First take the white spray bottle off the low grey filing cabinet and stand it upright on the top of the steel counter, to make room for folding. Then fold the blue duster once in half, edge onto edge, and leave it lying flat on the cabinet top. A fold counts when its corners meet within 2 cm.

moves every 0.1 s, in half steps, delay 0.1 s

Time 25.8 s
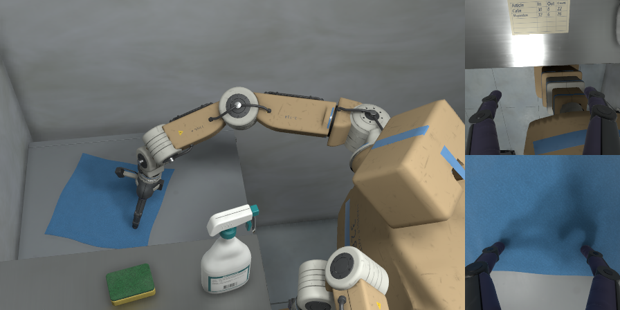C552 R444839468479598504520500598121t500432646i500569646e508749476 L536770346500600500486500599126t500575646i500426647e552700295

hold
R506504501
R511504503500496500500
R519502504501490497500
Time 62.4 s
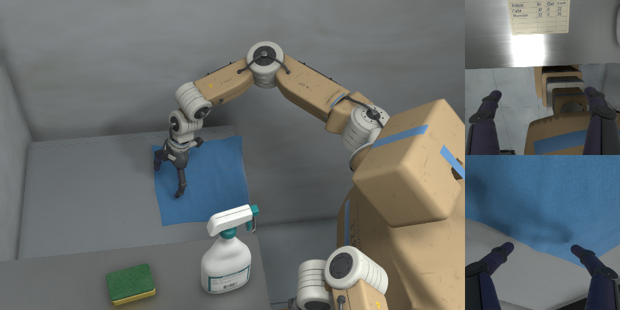C552 R460833482475596491558508419090t500446646i500553647e525745508 L536770346500600500486500599126t500575646i500426647e552700295

R505514485502498503500
R505512492503500501500
R502506496
R501500497501500502500
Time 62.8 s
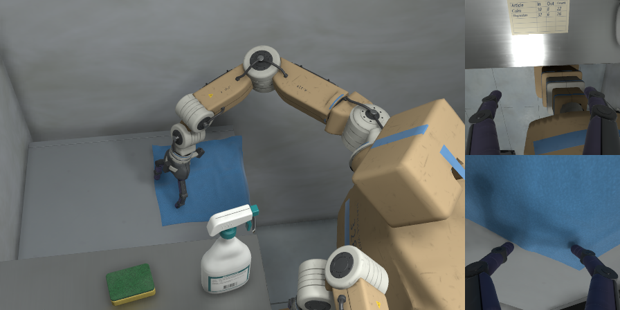C552 R461837478473596493559511420090t500446646i500553647e523747506 L536770346500600500486500599126t500575646i500426647e552700295

R495498496
R490498495
R486498492
R487498494
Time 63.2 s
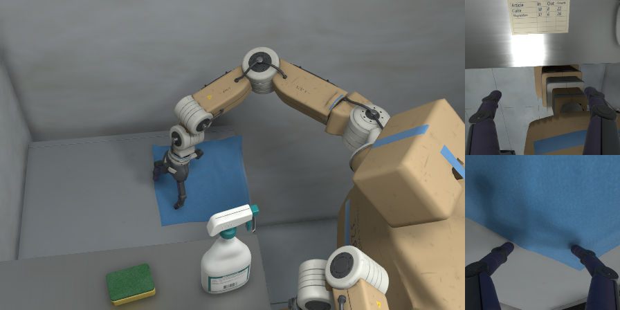C552 R460837477473596493559511420090t500446646i500553646e522747505 L536770346500600500486500599126t500575646i500426647e552700295

R493492497500500500500
R497484499
R500478500498500501500
R502478499497500499500
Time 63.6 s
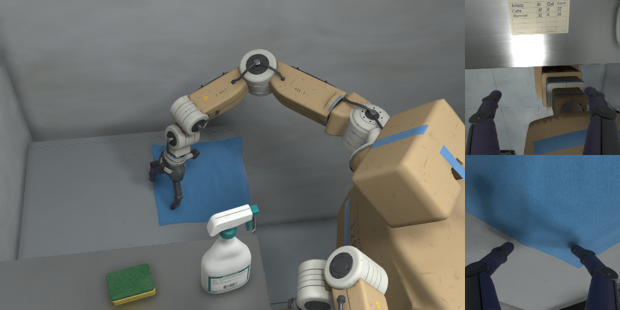C552 R457836477474596493559510420090t500446646i500553647e521747504 L536770346500600500486500599126t500575646i500426647e552700295

hold
R502494499
hold
hold
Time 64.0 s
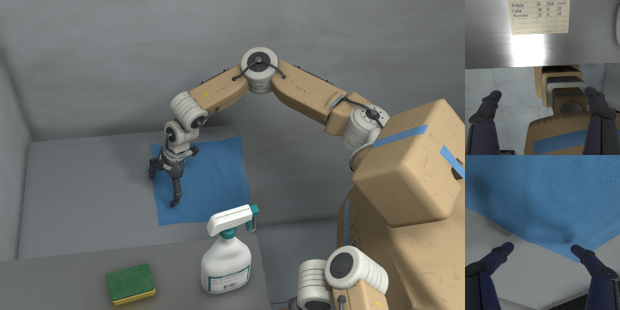C552 R457834477474596492559509420090t500446646i500553647e521746504 L536770346500600500486500599126t500575646i500426647e552700295

R503494498
R502486499e498500497 L503490498e498494501
R502472499e501496497 L503476498e501480502
R503460498e501488497 L503460498e504466502
R503450498e501480497 L504450500e505458504
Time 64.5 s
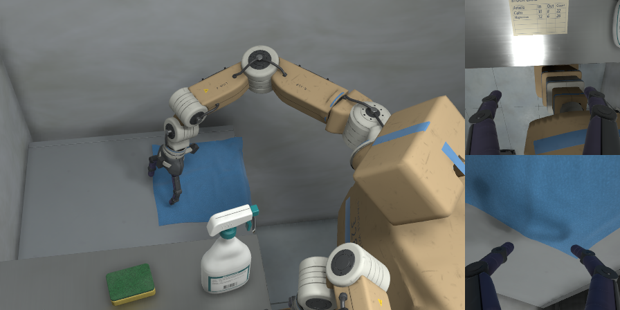C552 R457830477474596492559509420090t500446646i500553647e522745505 L536767346500600500486500599126t500575646i500426647e552697295

R502450499e500476496 L503452501e503458505
R502454499e498474494 L502456499e502460503
R503460498e498474494 L501460497e501462502
R503460498e498472494 L503460498e500462500
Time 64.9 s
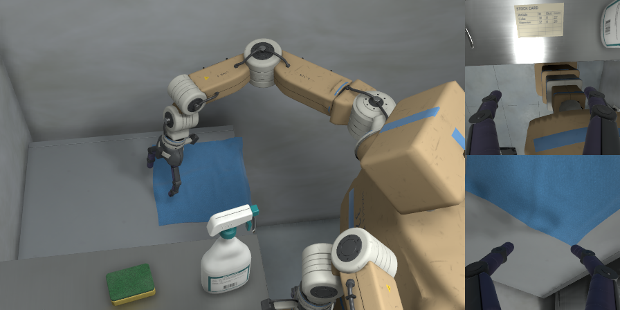C552 R457820477474596492559509420090t500446646i500553647e523740505 L536757346500600500486500599126t500575646i500426647e554688295

R502456499e498472494 L503460498e498462501
R502456499e498470494 L502458499e499460503
R503460498e498472494 L502460499e499462503
R503458498e498474494 L503460498e501462502
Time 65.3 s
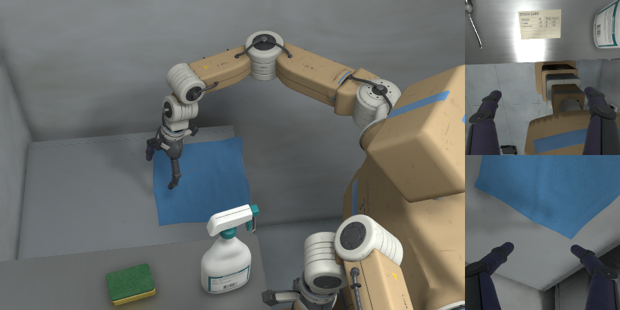C552 R457812477474596492559509420090t500446646i500553647e523734504 L536748346500600500486500599126t500575646i500426647e554679295

R504466500e498480494 L503468498e497466499
R502480499e499490491 L503482498e493478500
Re497500492
hold
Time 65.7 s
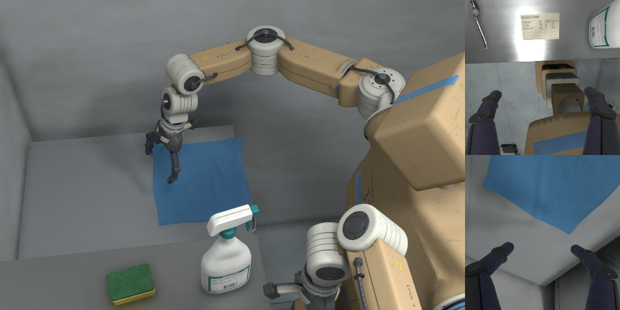C552 R457806477474596492559509420090t500446646i500553647e523729504 L536743346500600500486500599126t500575646i500426647e554672295

hold
hold
hold
R510498496498506501500t500510500i500488500
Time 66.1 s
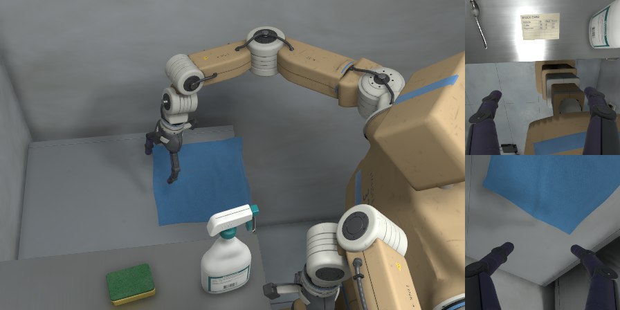C552 R457806477474596492559509420090t500446646i500553647e523729503 L536743346500600500486500599126t500575646i500426647e554672295

R518502495496512500500
R528506496491520501500t500509500i500488500
R537510495487526501500t500505500i500488500
R543514494482532502500t500504500i500495500
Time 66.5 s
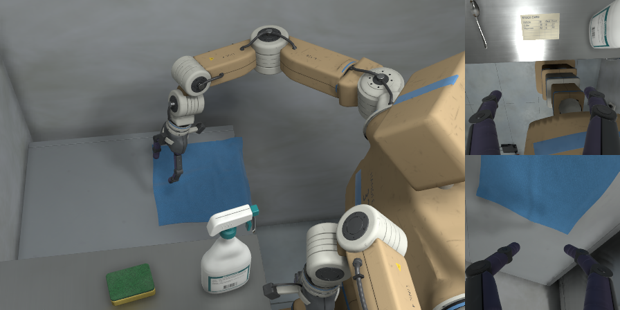C552 R461808476472596490549505413067t500457646i500541647e526731507 L536743346500600500486500599126t500575646i500426647e554672295

R545514493482534502500t500505500i500495500
R548514493481532500500t500504500i500497500
R545514493481532500500t500505500
R547516492481534500500t500501500i500499500
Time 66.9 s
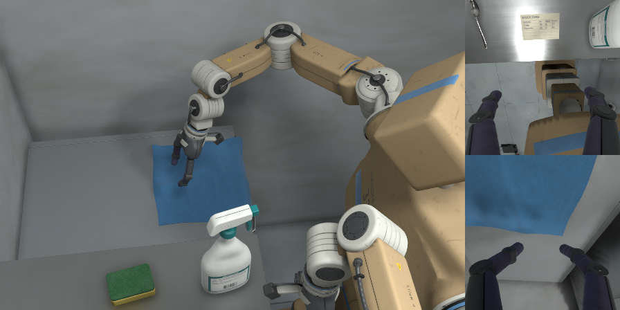C552 R471812475468594485526494404055t500462646i500534647e535734515 L536743346500600500486500599126t500575646i500426647e554672295

R545516493484534501500t500506499i500490498
R545514493484532501500t500503500i500499500
R545514493482532502500t500507499i500491498
R545516493482532502500t500499501i500504501
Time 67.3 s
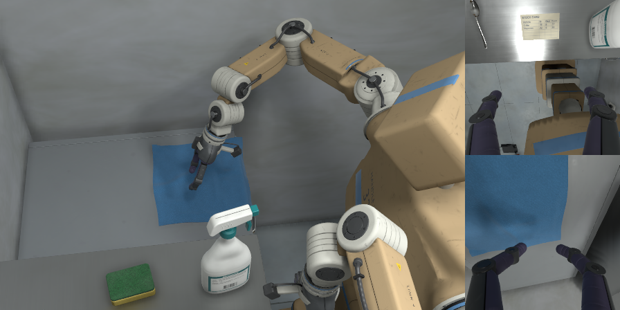C552 R480816473463591482501481402046t500467645i500530646e543736520 L536743346500600500486500599126t500575646i500426647e554672295

R547516492482532502500t500498501
R545514493482532502500
R545514493484534501500
R545514493484532501500
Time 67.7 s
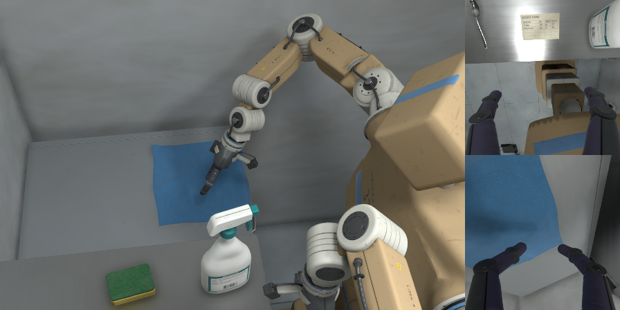C552 R489820472457588481476469408049t500466646i500532647e551737525 L536743346500600500486500599126t500575646i500426647e554672295

R545514493482532502500
R545514493482534502500
R545512493482532502500
R546512490482532502500
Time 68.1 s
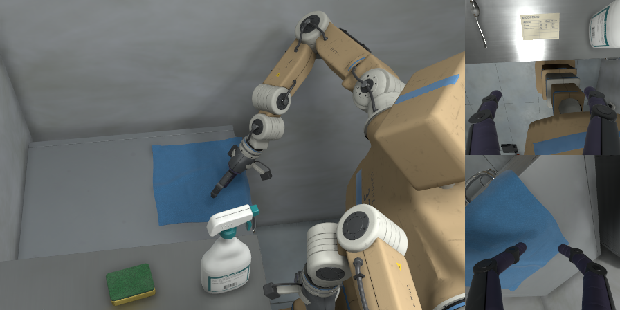C552 R499823470452586481455457422050t500466646i500533647e557737528 L536743346500600500486500599126t500575646i500426647e554672295

R544510491484532501500
R544510491484532501500
R544510491483532503500
R545510493483532503500
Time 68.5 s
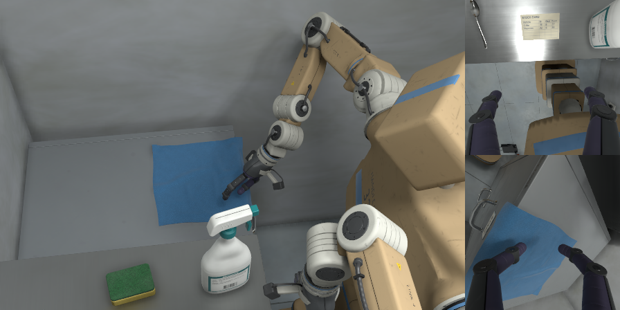C552 R508826469447583483438449441050t500466646i500533647e562738529 L536743346500600500486500599126t500575646i500426647e554672295

R547508492482534502500
R544508491482534502500
R542508492483534503500
R542510492485534502500
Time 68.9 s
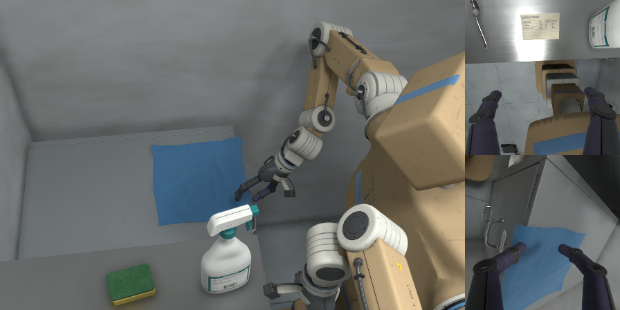C552 R518829467443581486426442466050t500466646i500533647e566743528 L536743346500600500486500599126t500575646i500426647e554672295

R539508494488532503500e519560478
R530506495490524504500
R518504495492516503500
R508500497497508502500
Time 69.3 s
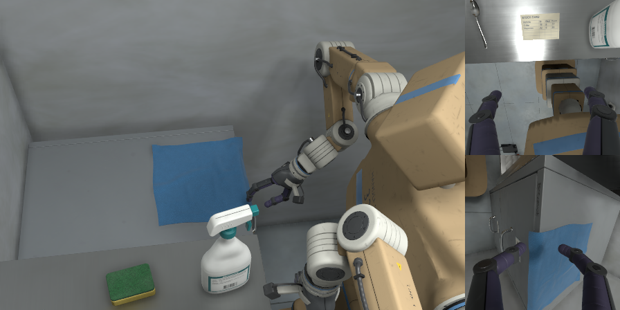C552 R525831466440579490422439487050t500466646i500533647e570754525 L536743346500600500486500599126t500575646i500426647e554672295

hold
hold
hold
hold
hold
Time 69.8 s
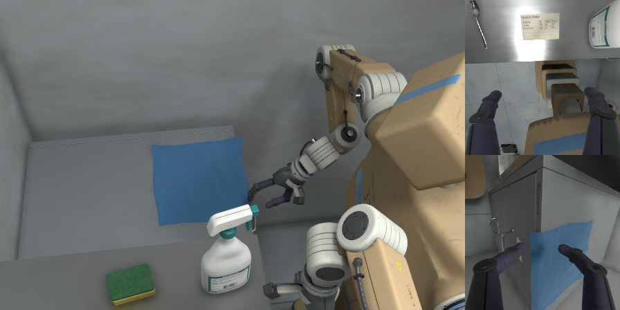C552 R525831466439579491422439489050t500466646i500533647e571756524 L536743346500600500486500599126t500575646i500426647e554672295

hold
R501498497
hold
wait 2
R497518499t500499500i500502500
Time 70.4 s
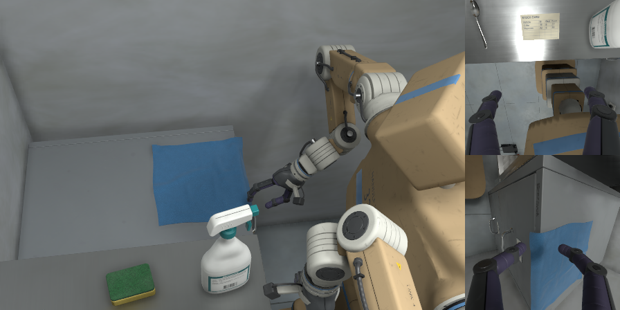C552 R525831466439579491422439489050t500466646i500533647e571756524 L536743346500600500486500599126t500575646i500426647e554672295

R493540500
R488550500i500501500
R482550502
R475532497
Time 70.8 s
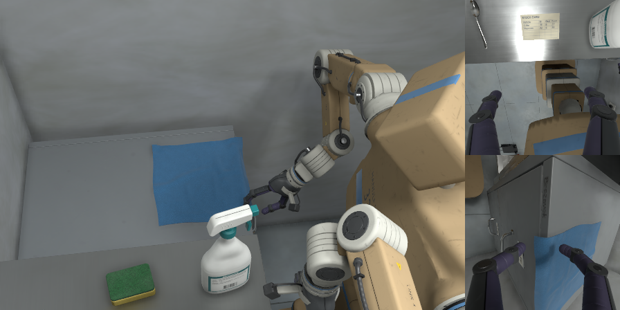C552 R523841466439579491422438489052t500466646i500534647e570758522 L536743346500600500486500599126t500575646i500426647e554672295

R468508494
R471490495
R478476495
R491466496
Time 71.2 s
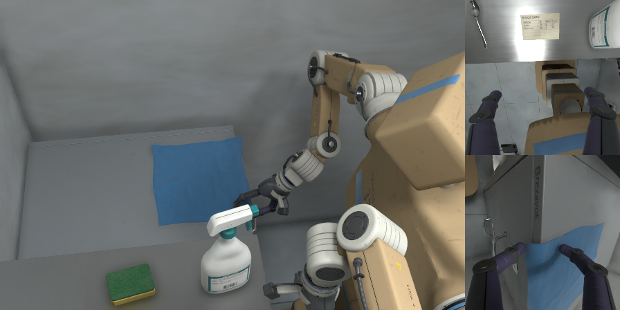C552 R516842466439579491422438489052t500465646i500534647e567759521 L536743346500600500486500599126t500575646i500426647e554672295

R499460498
R502462499
R502470499
hold
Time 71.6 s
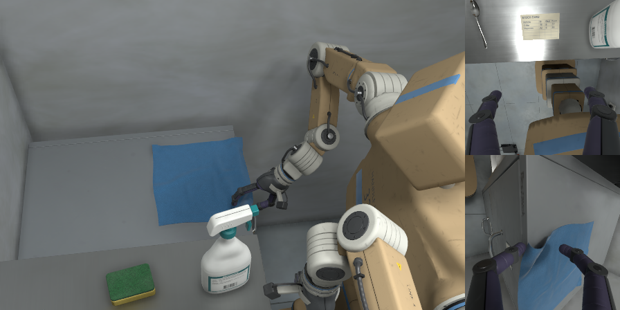C552 R515835466439579491422439489052t500465646i500534647e566755523 L536743346500600500486500599126t500575646i500426647e554672295

R502492499
hold
hold
hold
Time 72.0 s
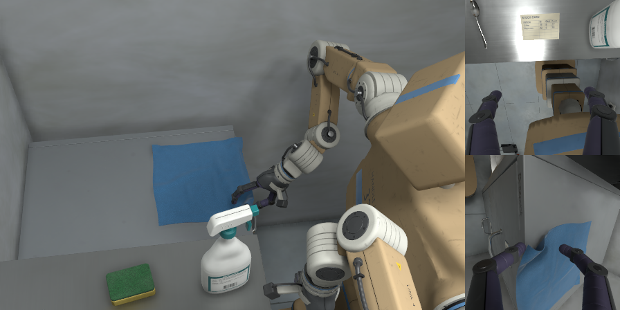C552 R515834466439579491422439489052t500465646i500534647e566754524 L536743346500600500486500599126t500575646i500426647e554672295

hold
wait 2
R503500498t500504500i500496500
R506500498t500505500i500495500
R507500500t500505500i500495500
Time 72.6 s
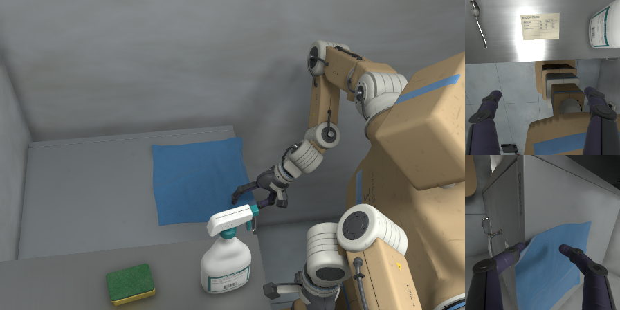C552 R515834466439579491422439489050t500466646i500533647e566754524 L536743346500600500486500599126t500575646i500426647e554672295

R507502500t500506500i500494500
R507502500t500506500i500494500
R509500499t500506500i500494500
R506500498t500506500i500494500
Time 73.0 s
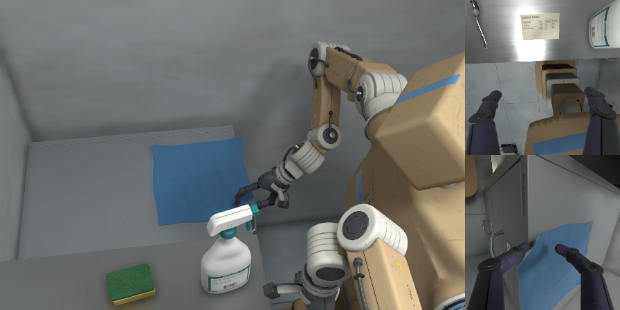C552 R516835466439579491422439489036t500474646i500527647e566754524 L536743346500600500486500599126t500575646i500426647e554672295

R506500498t500506500i500494500
R506500498t500506500i500494500
R506502498t500506500i500494500
R507502500t500506500i500494500
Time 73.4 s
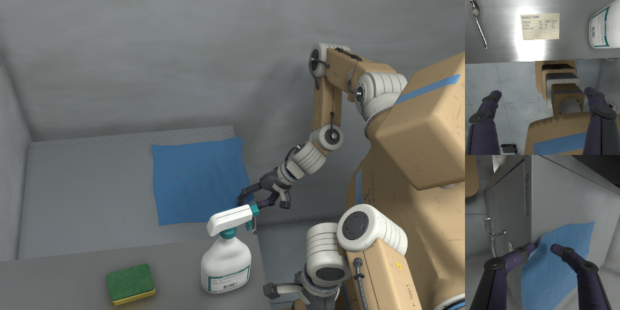C552 R517836466439579491422439489021t500482646i500520647e567755524 L536743346500600500486500599126t500575646i500426647e554672295

R507500500t500506500i500494500
R506500498t500506500i500494500
R508500497t500506500i500494500
R509500499t500506500i500494500
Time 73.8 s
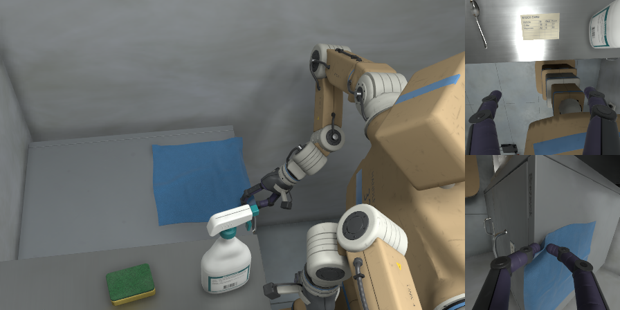C552 R518837466439579491422439489007t500489646i500513647e568756523 L536743346500600500486500599126t500575646i500426647e554672295

R507500500t500506500i500494500
R506502498t500506499i500493499
R506502498t500506499i500492499
R506500498t500509496i500487494
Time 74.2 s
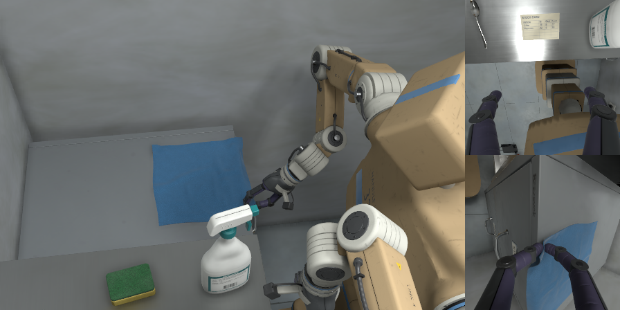C552 R519837466439579491422439489000t500493648i500510648e568756523 L536743346500600500486500599126t500575646i500426647e554672295

R507500500t500523487i500468481
Rt500535476i500453463
R502496499t500537472i500450457
R499482498501502497500t500536473
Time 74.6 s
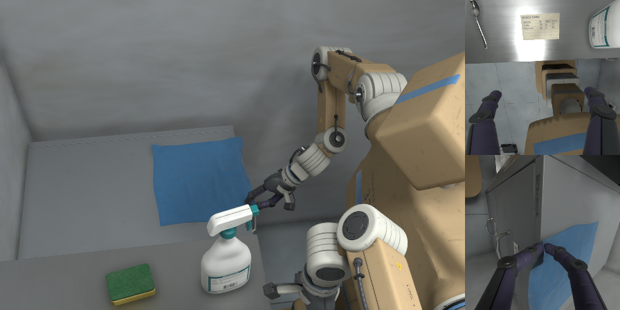C552 R520838466439579491422439489000t500495647i500509648e569757523 L536743346500600500486500599126t500575646i500426647e554672295

R496468498500506493500i500451458
R490456495499508491500
R483450492498508489500
R483450487499506487500t500535474e454440513
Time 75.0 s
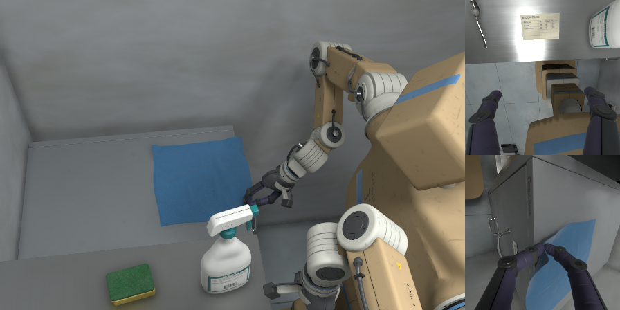C552 R519833466442581493419442492000t500496647i500508648e567753524 L536743346500600500486500599126t500575646i500426647e554672295

R483460487498504489500e444446502
R485472495499506491500i500451459e444464493
R487478501501506490500e438480480
R483478503502506492500e432488472
